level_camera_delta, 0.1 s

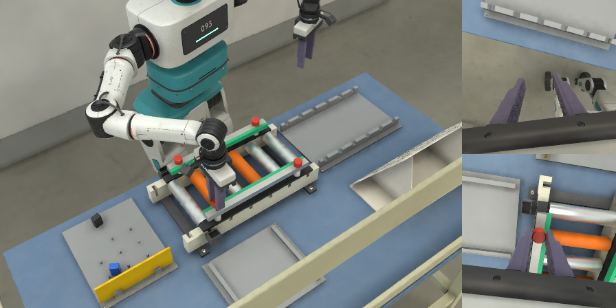R -64 1093 828, 0 100 0, -55 0 83, 25. L 237 1089 1447, 0 100 0, -55 0 -83, 52. Base. Camera 1248, -2 74 68, 100 2 0

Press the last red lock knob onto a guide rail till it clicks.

R500504501500500500491 L500500500500500500499 B500500500
